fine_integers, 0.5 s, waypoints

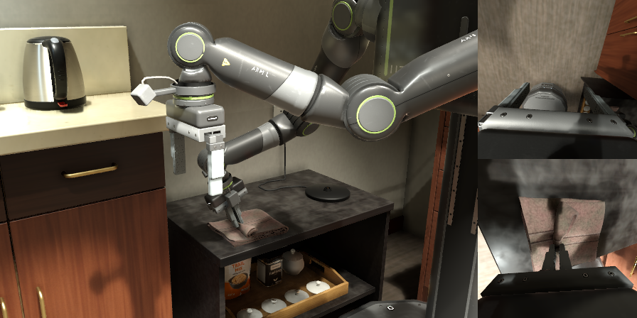R 248 -498 501, -37 3 -93, -93 -1 37, 7. L 593 -92 826, 0 0 -100, 0 -100 0, 110. Camera 939 556 1083, -53 -80 -30, -83 55 0
24776,-49765,50139,20356,-20204,-4136,681,59323,-9158,82606,-31403,-44,50,11000

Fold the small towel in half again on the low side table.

24810,-49791,50038,20406,-20201,-4043,2981,59301,-9158,82619,-31414,-43,32,11000
